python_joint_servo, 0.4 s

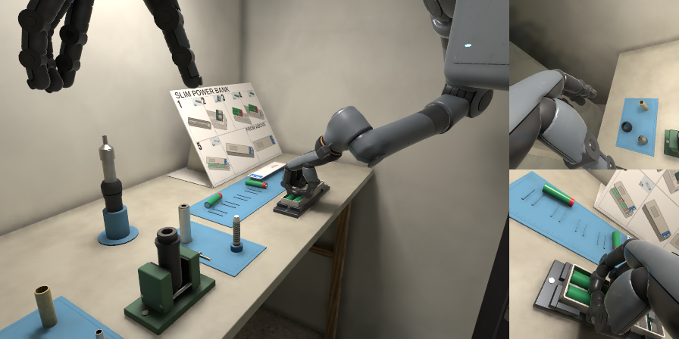R joints -40 28 -22 127 -28 -71 84, 304 -326 826, 1 0 -100, 62 -78 1, 0, tips 17 40 105, 24 50 107, 6 44 71, -13 41 63. L joints 78 57 -60 97 -118 78 -123, 600 74 1142, 0 0 -100, -100 0 0, 96, tips 17 13 122, 29 -106 123, 6 -107 125, -18 -107 121. Torso joints 741. Base. Camera 529 403 1159, -14 -93 -33, -99 15 1
right.servo_j([-0.700, 0.484, -0.383, 2.211, -0.489, -1.235, 1.459])
right.gripper.move(0.000)
right.move_thumb(0.017, 0.040, 0.105)
right.move_index(0.024, 0.050, 0.107)
right.move_middle(0.006, 0.044, 0.071)
right.move_ring(-0.013, 0.041, 0.063)
left.servo_j([1.358, 0.992, -1.050, 1.693, -2.055, 1.359, -2.143])
left.gripper.move(0.096)
left.move_thumb(0.017, 0.013, 0.122)
left.move_index(0.029, -0.106, 0.123)
left.move_middle(0.006, -0.107, 0.125)
left.move_ring(-0.018, -0.107, 0.121)
torso.move(0.741)
base.move(0.000, 0.000, 0.000)

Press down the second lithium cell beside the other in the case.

right.servo_j([-0.694, 0.483, -0.385, 2.195, -0.481, -1.235, 1.456])
right.move_thumb(0.018, 0.041, 0.106)
right.move_index(0.024, 0.049, 0.106)
right.move_middle(0.006, 0.044, 0.070)
right.move_ring(-0.013, 0.041, 0.062)
left.servo_j([1.362, 0.984, -1.051, 1.684, -2.055, 1.362, -2.146])
torso.move(0.740)
